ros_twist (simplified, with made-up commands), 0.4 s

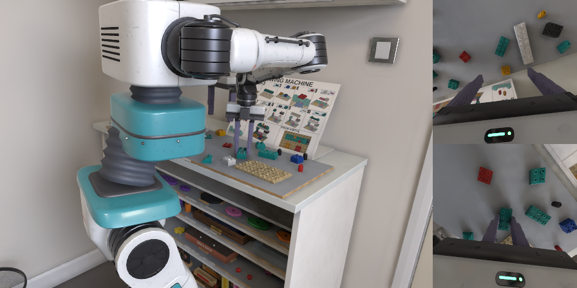R 394 97 33, 0 0 -100, 77 -64 0, 30. L 459 361 98, 0 0 -100, -10 100 0, 128. Base. Camera -243 -771 395, 50 81 -30, 86 -51 5

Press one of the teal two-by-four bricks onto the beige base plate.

right_twist: {linear: {x: -0.004, y: -0.021, z: 0.070}, angular: {x: -0.02, y: 0.00, z: 0.27}}
right_gripper: {position: 0.000}
left_twist: {linear: {x: 0.000, y: 0.000, z: 0.000}, angular: {x: 0.00, y: 0.00, z: 0.00}}
left_gripper: {position: 0.128}
cmd_vel: {linear: {x: 0.000, y: 0.000}, angular: {z: 0.000}}
